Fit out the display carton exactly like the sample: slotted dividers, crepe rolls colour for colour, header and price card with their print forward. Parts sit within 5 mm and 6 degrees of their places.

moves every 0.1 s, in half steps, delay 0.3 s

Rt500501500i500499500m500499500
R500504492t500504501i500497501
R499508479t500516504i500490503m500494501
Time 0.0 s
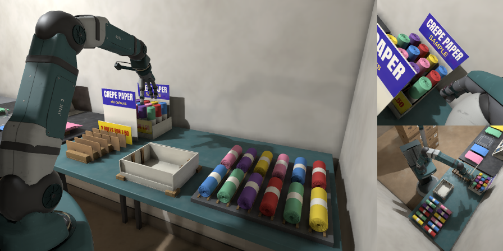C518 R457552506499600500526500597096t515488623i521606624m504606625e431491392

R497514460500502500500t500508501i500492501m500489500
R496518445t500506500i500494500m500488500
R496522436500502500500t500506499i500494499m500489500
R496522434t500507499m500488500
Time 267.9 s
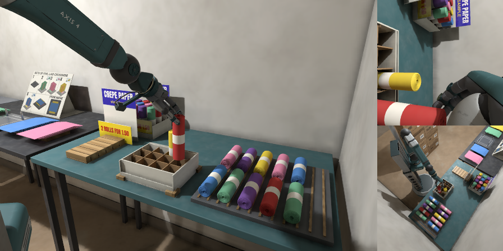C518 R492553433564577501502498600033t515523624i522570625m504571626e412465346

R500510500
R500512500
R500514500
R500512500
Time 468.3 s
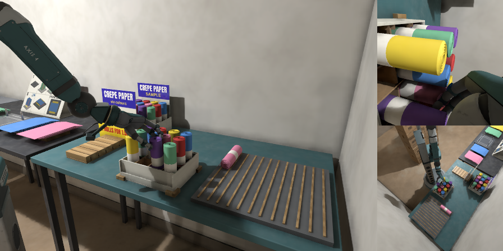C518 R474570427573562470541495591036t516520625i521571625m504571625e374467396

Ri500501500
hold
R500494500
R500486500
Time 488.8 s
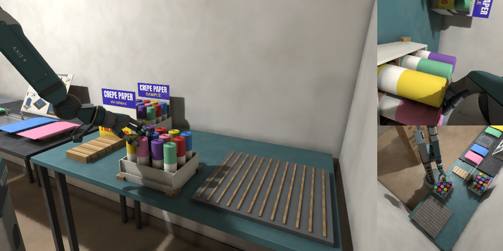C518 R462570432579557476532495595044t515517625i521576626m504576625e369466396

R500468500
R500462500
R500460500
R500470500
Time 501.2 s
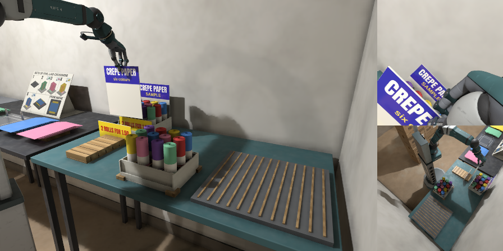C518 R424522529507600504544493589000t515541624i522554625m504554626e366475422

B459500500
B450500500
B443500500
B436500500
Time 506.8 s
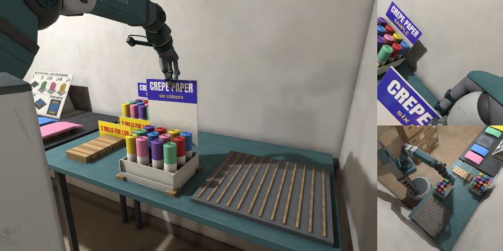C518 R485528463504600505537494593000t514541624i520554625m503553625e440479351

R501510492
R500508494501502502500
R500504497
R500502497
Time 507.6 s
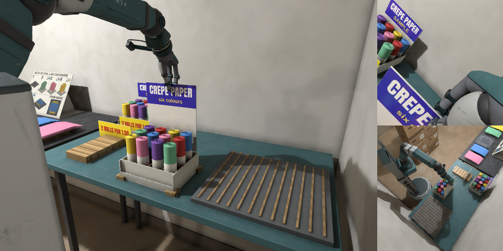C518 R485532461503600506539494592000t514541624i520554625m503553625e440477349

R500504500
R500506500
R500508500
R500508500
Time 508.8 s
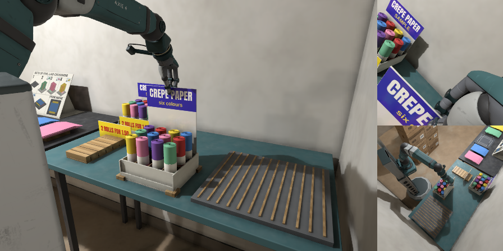C518 R485535461503600505539494592000t514541624i520553624m505553625e440478349

hold
hold
hold
R500500500
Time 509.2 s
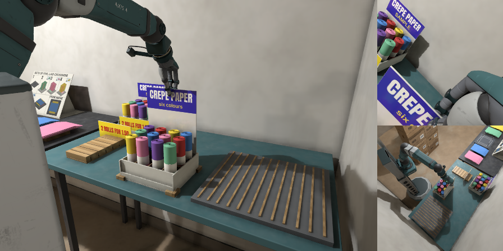C518 R485536461503600505539494592000t514541624i520553624m505553625e440478349

R500506500
R500510500
R500512500
R499510498
R499510498
R499510498
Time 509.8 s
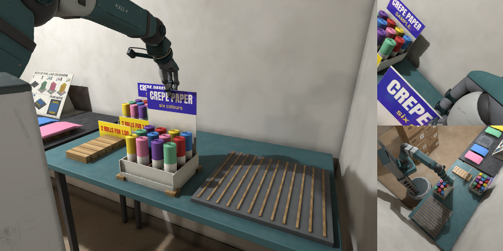C518 R485537461503600505539494592000t514541624i520553624m505553625e440478349

R500510500
R500510500t501520492
R500512500
R500512500
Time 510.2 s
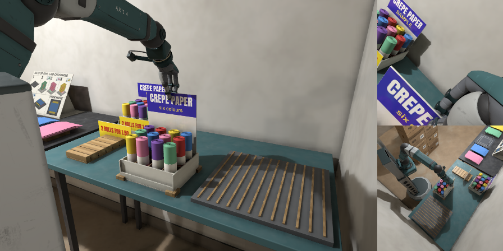C518 R485540461503600505539494592000t514541624i520553624m505553625e440478349

R501512502
R501512502
R500512500
R499512498
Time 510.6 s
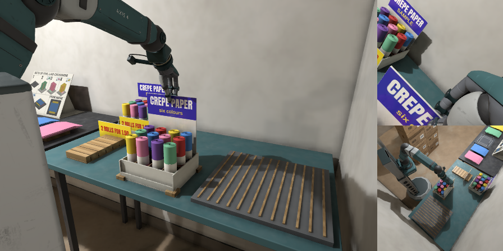C518 R485542461503600505539494592000t514541624i520553624m505553625e440478350

R500510500500500500500
R500510500
R500512500
R500510500
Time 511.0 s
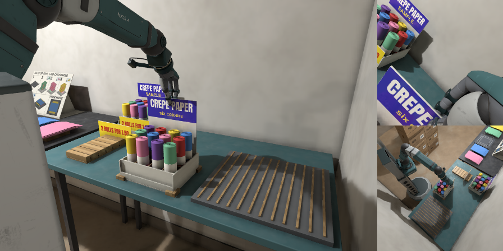C518 R485545461503600505539494592000t514541624i520553624m505553625e441478350

R500508500
R502506499
R502506499
R500506500
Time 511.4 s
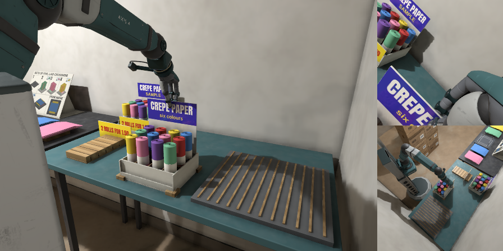C518 R485547461503600505539494592000t514541624i520553624m505553625e441479351

R498506501
R498506501t502520492
R499506498
R499506498
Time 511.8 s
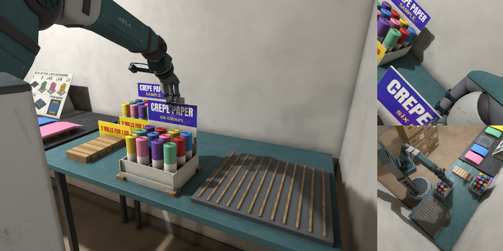C518 R486549461503600505540494592000t514541624i520553624m505553625e441479351

R499506498
hold
R500500500
hold
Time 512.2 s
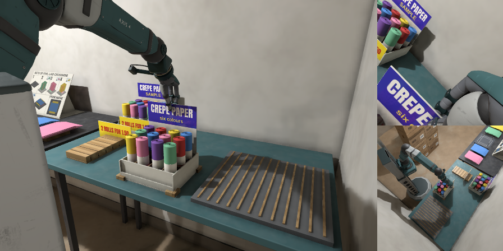C518 R485550461503600505539494592000t514541624i520553624m505553625e441479351

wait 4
Rt502514495i501491496m500495498
Rt500504499i500497499m500499499
Rt500499500i500501500m500501500
Rt500497500i499503500m500503500
Rt500494500i499505500m500505500
Rt500488499i500512500m500511500
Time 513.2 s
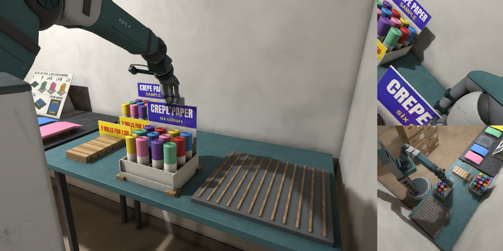C518 R485549460503600505539494592000t515540625i520554625m505554625e441479351

Rt500490499i501509500m499509500
Rt500495500i501504501
Ri501500501m499501500
hold
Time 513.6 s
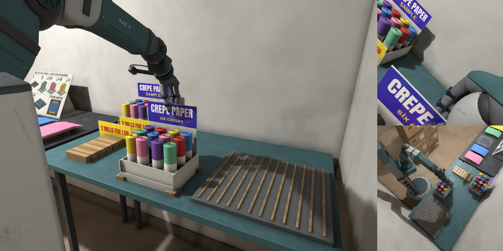C518 R485550461503600505539494592015t515532624i520562625m505561625e441479351

hold
hold
R500498500
R500488500
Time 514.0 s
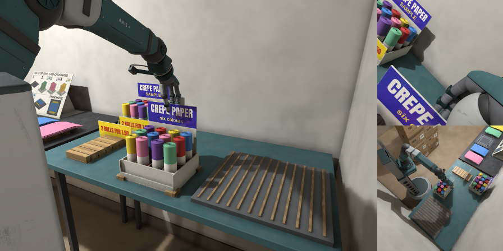C518 R485550461503600505539494592020t515529625i521564626m504564625e441479351

R500474500
R500458500
R500450500
R499458498
R499472498
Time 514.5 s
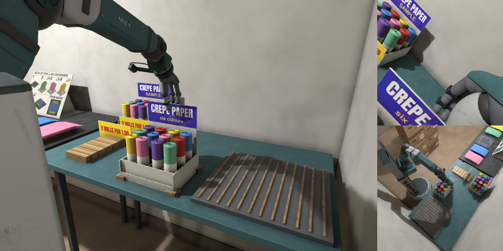C518 R485547461503600505539494592020t515529625i521564626m504564625e441479350

R500486500
hold
hold
hold
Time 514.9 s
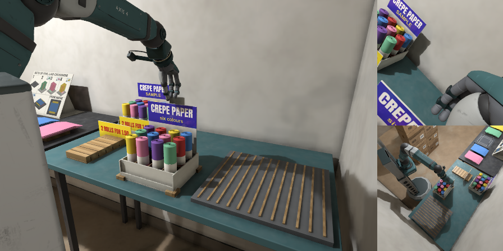C518 R485539460503600505539494592020t515529625i521564626m504564625e440478349

B503500500
B509500500
B519500500
B528500500
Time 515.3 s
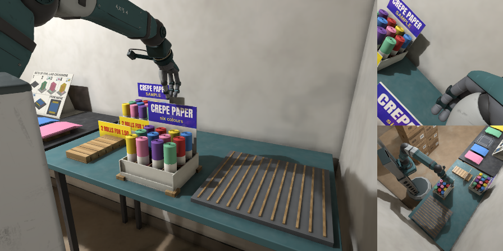C518 R485538460503600505539494592020t515529625i521564626m504564625e440478349

B538500500
B546500500
B553500500
B559500500
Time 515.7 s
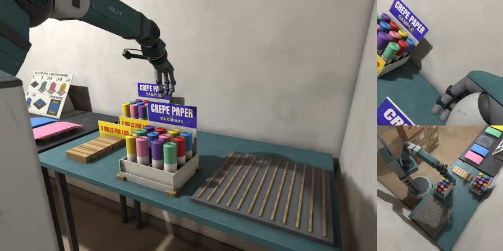C518 R479538467503600505539494592020t515529625i521564626m504564625e435478354

B564500500
B568500500
B571500500
B572500500
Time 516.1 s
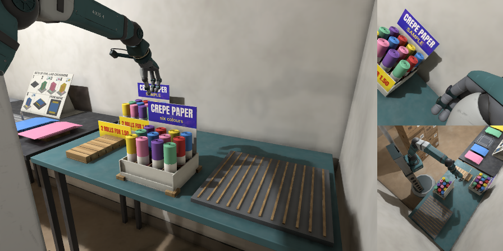C518 R463538483503600505539494592020t515529625i521564626m504564625e420478370

B572500500
B570500500
B567500499
B562500499
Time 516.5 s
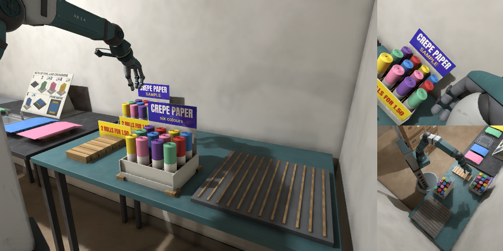C518 R442538505503600505539494592020t515529625i521564626m504564625e400478391

B557500500
B551500500
B544500500
B535500500
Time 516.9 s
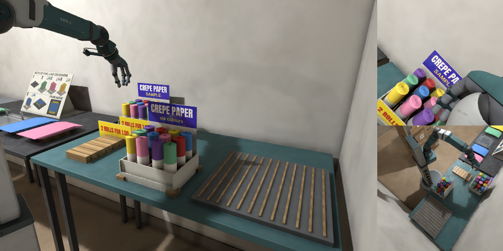C518 R423538524503600505540494592020t515529625i521564626m504564625e380478411

B526500500
B516500500
hold
hold
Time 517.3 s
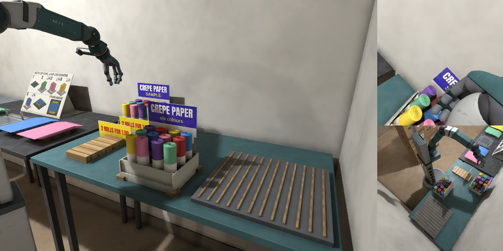C518 R411538537503600505539494592020t515529625i521564626m504564625e367478425

hold
R501508492 B500500500
R501518483500502500500
R503528473
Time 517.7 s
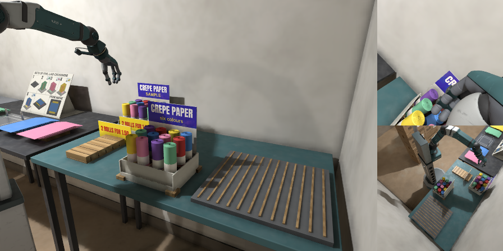C518 R410538539503600505540494592020t515529625i521564626m504564625e364478428

R502538466500502500500
R504546459498504501500
R504550454498504501500
R505550451498504501500
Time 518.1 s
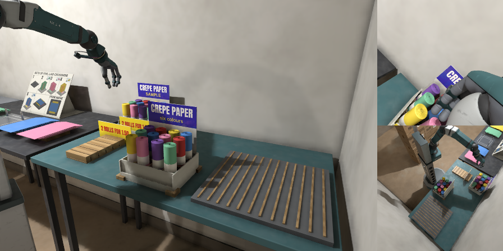C518 R410543535503600505541494591020t515529625i521564626m504564625e364476425

R505554451500504500500
R504558456500504500500
R504562465
R504566475498502501500
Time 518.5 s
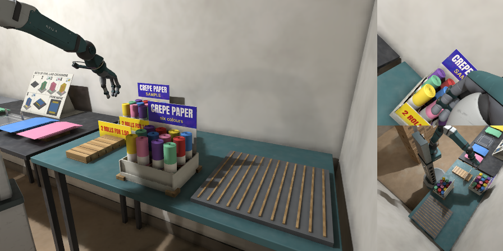C518 R411553525503600505543494590020t515529625i521564626m504564625e363473421

R505568482498502501500
R503564492
R502554496
R500542500
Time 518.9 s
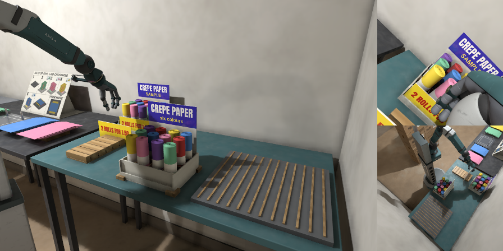C518 R411566518503600504545495589020t515529625i521564626m504564625e364473420

R501526502
R500514500
hold
hold
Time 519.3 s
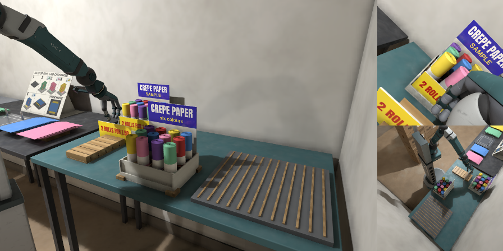C518 R412577518503600504546495589020t515529625i521564626m504564625e366476423

hold
R500502500
R498506501
R498510501
R498512501
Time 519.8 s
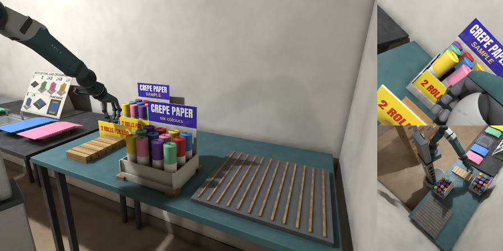C518 R412578518503600504546495589020t515529625i521564626m504564625e366476424

R500512500
R500512500
R500512500
R500512500
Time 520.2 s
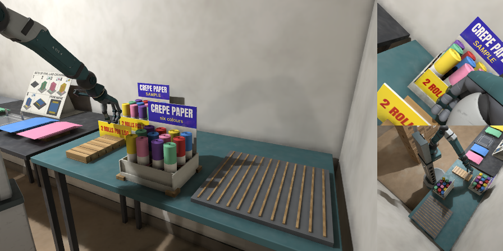C518 R412580518503600504546495589020t515529625i521564626m504564625e367477425

R500512500
R500512500
R500512500
R499510498
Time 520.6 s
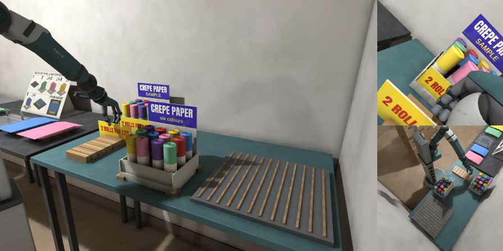C518 R412583518503600504546495589020t515529625i521564626m504564625e367478426

R500510497
R502510499
hold
hold
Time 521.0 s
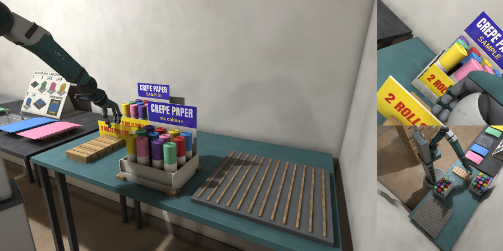C518 R411585518503600504546495589020t515529625i521564626m504564625e368479427

hold
Rt500506500i500494500m500496501
hold
Rt500506500i500494500m500495500
Rt500506500i500494500m500494500
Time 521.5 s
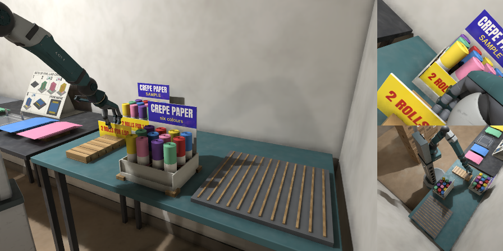C518 R412586518503600504546495589020t515529625i521564626m504564625e368479428

Rt500505500i500494500m500494500
Rt500505500i500493500m500494500
Rt500506499m500494499
Rt501506498i500495498m500498499
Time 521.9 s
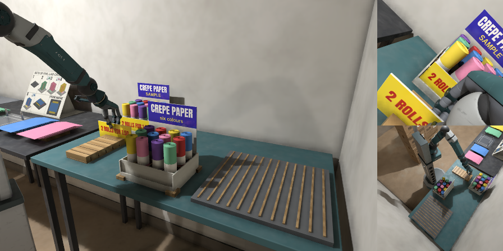C518 R412586518503600504546495589005t515537625i521556626m504558626e368479428

Rt501512495i499492496m500497498
Rt502518492i499489494m501496496
Rt502517493m501496497
R500498500i499488495m501495497
